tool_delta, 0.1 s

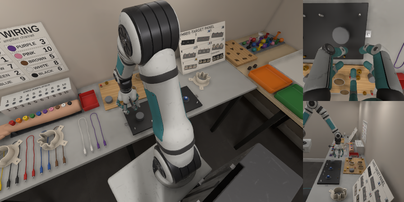R -128 727 499, 1 100 0, -87 1 48, 59, tips 0 -37 146, 36 -12 146, 22 30 146, -22 30 146, -36 -11 146. Base. Head -37 54. Camera 816, 0 80 59, 100 0 0

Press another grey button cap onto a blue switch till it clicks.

R497551500499500500499t500500500i500500500m500500500r500500500l500500500 B500500500 E501499
